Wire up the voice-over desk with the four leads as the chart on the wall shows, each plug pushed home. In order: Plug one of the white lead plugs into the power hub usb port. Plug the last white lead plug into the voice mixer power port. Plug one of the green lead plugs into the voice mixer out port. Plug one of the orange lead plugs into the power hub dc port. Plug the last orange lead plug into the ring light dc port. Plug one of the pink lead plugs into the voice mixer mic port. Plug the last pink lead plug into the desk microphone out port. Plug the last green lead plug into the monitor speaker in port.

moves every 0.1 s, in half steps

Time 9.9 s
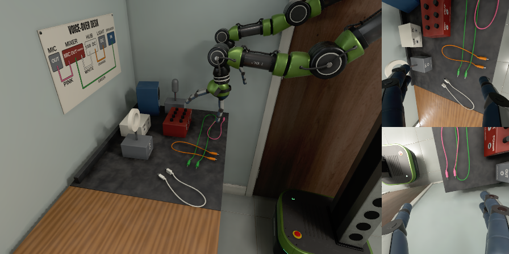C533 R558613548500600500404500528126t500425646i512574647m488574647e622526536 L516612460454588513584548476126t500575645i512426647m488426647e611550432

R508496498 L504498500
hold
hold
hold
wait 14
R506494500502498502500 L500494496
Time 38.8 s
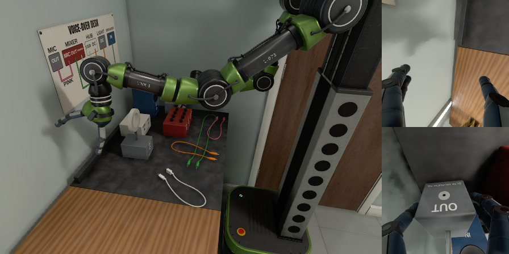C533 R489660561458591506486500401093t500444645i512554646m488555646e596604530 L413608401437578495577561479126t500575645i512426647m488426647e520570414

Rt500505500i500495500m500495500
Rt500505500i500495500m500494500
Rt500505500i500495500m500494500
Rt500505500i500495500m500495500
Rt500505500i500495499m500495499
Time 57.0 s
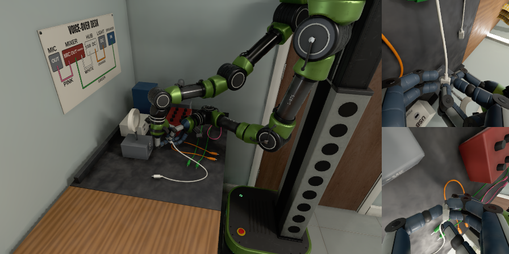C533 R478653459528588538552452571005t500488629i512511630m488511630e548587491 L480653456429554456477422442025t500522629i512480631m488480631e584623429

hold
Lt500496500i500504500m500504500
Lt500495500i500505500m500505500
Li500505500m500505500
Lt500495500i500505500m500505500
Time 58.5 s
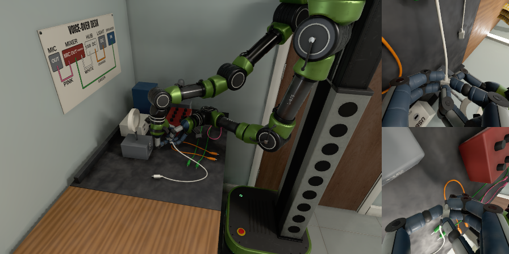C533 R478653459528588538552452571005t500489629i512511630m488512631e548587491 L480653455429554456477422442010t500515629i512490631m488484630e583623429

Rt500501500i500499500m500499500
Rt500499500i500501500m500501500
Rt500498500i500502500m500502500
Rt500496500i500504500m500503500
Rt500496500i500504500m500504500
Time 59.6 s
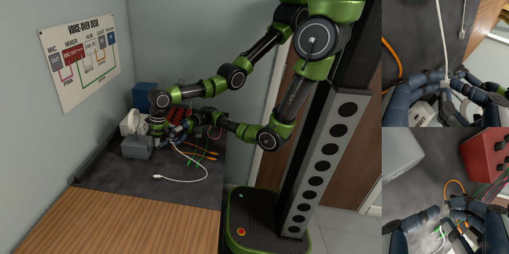C533 R478653459528588538552452571016t500482629i512516630m488516631e547587491 L480653455429554456477422442010t500515629i512490631m488485630e583623429

R493464485
R488446479
R484438474
R486448481
R493466487
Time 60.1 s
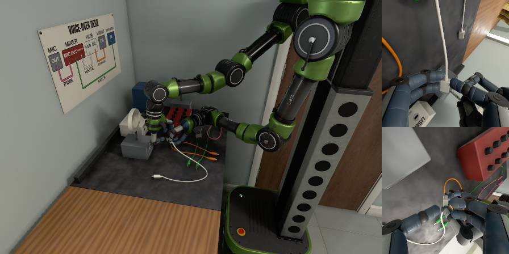C533 R475644455528588538552453571017t500482629i512516630m488517631e544581489 L480653455429554456477422442010t500515629i512490631m488485630e583623429

hold
hold
hold
hold
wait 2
R497468494501502506500
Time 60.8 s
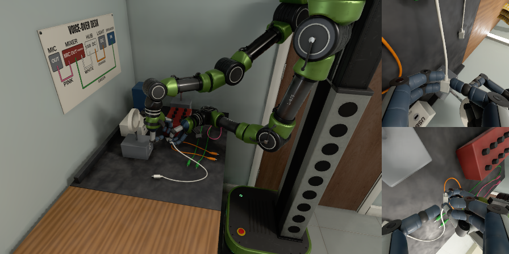C533 R475642454528588538552452571017t500482629i512516630m488517631e544580488 L480653455429554456477422442010t500515629i512490631m488485630e583623429

R489434487501504514500 L500498504502500498500
R465398489500504520500 L489496515513496491500
R444376497498504524500 L475490530528492480500
R425360503496502522500 L455482550545486468500
R417350506490502519500 L438476567558484457500
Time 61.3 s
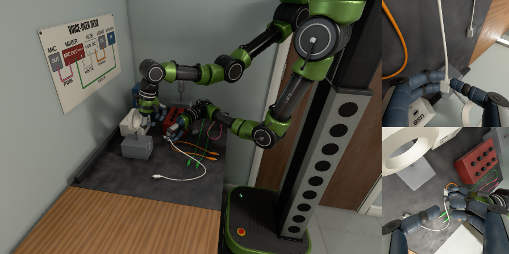C533 R466622453517591537560460570017t500482629i512516630m488517631e542577487 L476653460437568462472435430010t500515629i512490631m488485630e579622433

R419344507487502513500 L424472579565482454500
R425344509483502510500 L416474585566484454500t500495497i500504498
R433356512481504506500 L416480587566484456500t500494497i500505498m500504498
R442378517484504505500 L420490589566484458500
R463416515 L433508590568482458500
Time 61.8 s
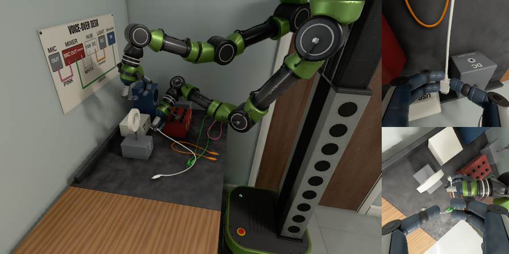C533 R451595455513595527563471572017t500482629i512516630m488517631e532558488 L460651477466594492468480407010t500515629i512491631m488485630e557613447

R481452510494502503500 L451526592568482460500
L477546580562482463500
L496558566553484469500
L502560544536490479500
L500552526
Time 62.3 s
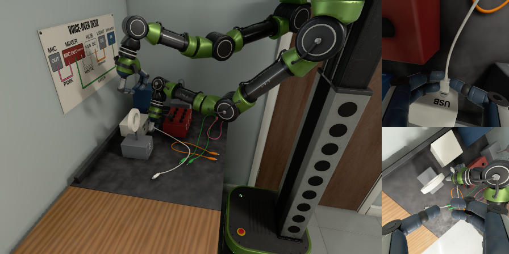C533 R449592455512596525564473572017t500482629i512516630m488517631e531554489 L457660492486596523478520404010t500515629i512491631m488485630e543603450

L497534512509498495500
hold
Lt500496498i500503498m500503499
hold
L502498500
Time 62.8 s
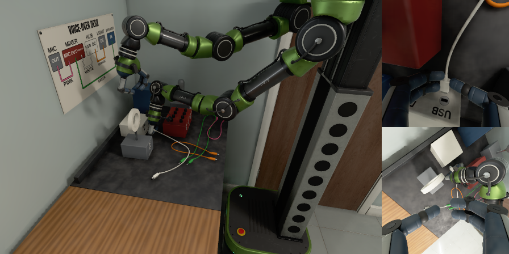C533 R449592455512596525564473572017t500482629i512516630m488517631e531554489 L456664493488596525479522405010t500515629i512490631m488484631e541602451

hold
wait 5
L492494501500500502500
L482490502500498504500
L478490502
L478494502500498504500
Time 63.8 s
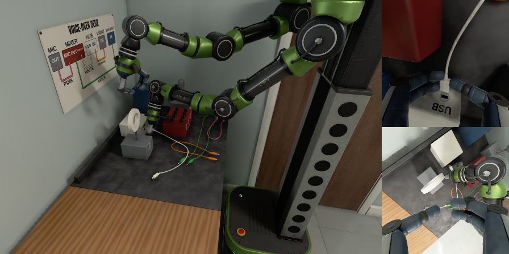C533 R449592455512596525564473572017t500482629i512516630m488517631e531554489 L454663493486596525479522405010t500515629i512490631m488484631e540600451

L486500501
L488502501
L492500501
L494498501
L496498502
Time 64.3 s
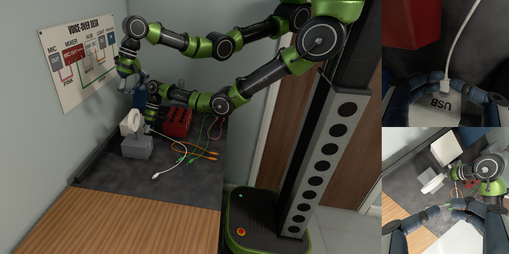C533 R449592455512596525564473572017t500482629i512516630m488517631e531554489 L451663493486596525479522405010t500515629i512490631m488484631e538598452

hold
R504500502
Lt500495498i500504498m500504498
Li500505498
R504498502 Lt500494497
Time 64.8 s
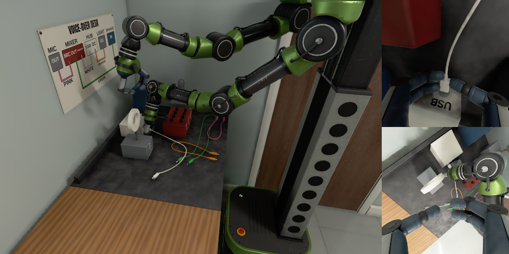C533 R449592455512596525564473572017t500482629i512516630m488517631e531555489 L451663493485596525479522405010t500514629i512490631m488485631e537598452

Lm500505498
Lt500493496i500506496m500506497
L496496502t500489494i500509495m500509496
L492496503t500488492i500510494m500510495
L486496503
L484496505t500488493m500510495
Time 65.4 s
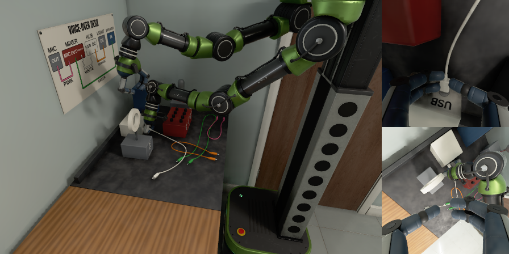C533 R450592455512596525564473572017t500482629i512516630m488517631e531555489 L450663493486596525479521405009t500513628i512490630m488485630e536597453

L480496504
L478496504
L477496506
L477496508
L479496508
